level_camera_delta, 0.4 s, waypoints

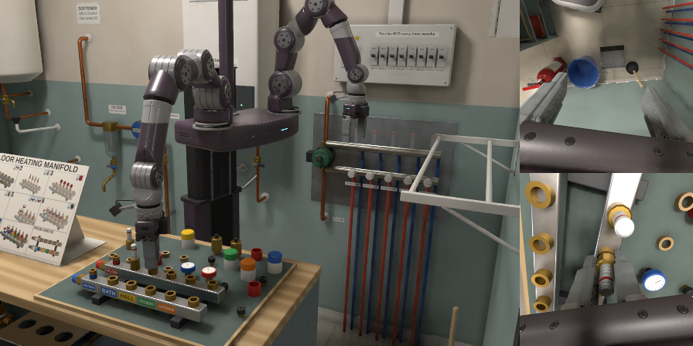R -269 548 1097, 0 100 0, 1 0 100, 23. L 340 351 1690, 0 100 0, 65 0 76, 94. Base. Camera 1505, 0 28 96, 100 0 0

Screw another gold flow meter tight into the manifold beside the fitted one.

R500501500500507500477 L500500500 B500500500
